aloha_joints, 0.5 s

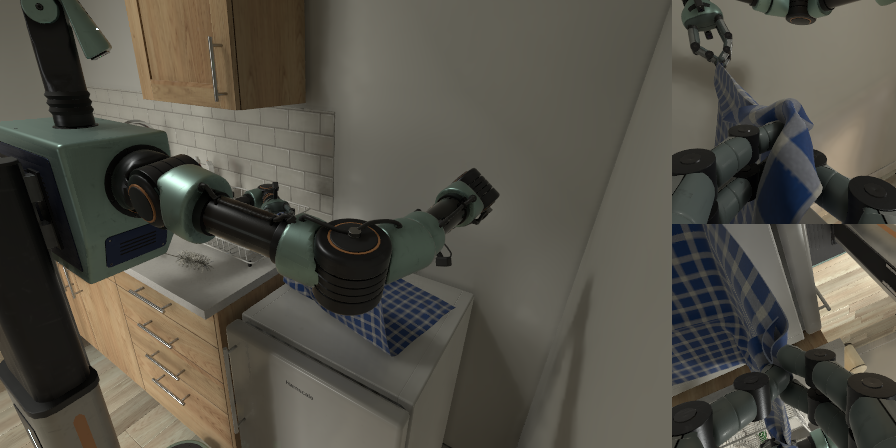R joints 7 82 83 119 -105 -162, 391 -481 290, -11 61 -78, -93 20 29, 0, tips 0 -5 145, 12 4 148, -12 4 147. L joints 42 -16 48 79 -115 2, 477 -108 261, -57 -82 0, -82 57 1, 0, tips 0 1 144, 12 -6 148, -12 -5 148. Torso joints 793. Camera -232 -759 683, 76 50 -41, 56 -83 2
[0.733, -0.278, 0.846, 1.381, -1.999, 0.035, 0.00, 0.000, 0.001, 0.144, 0.012, -0.006, 0.148, -0.012, -0.005, 0.148, 0.120, 1.423, 1.449, 2.071, -1.835, -2.830, 0.00, 0.000, -0.005, 0.145, 0.012, 0.004, 0.148, -0.012, 0.004, 0.147, 0.793]

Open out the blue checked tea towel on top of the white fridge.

[0.765, -0.272, 0.819, 1.221, -1.915, 0.104, 0.00, 0.000, -0.020, 0.132, 0.012, 0.015, 0.136, -0.012, 0.014, 0.137, 0.212, 1.321, 1.509, 1.823, -1.846, -2.816, 0.00, 0.000, 0.017, 0.132, 0.012, -0.017, 0.137, -0.012, -0.015, 0.137, 0.792]
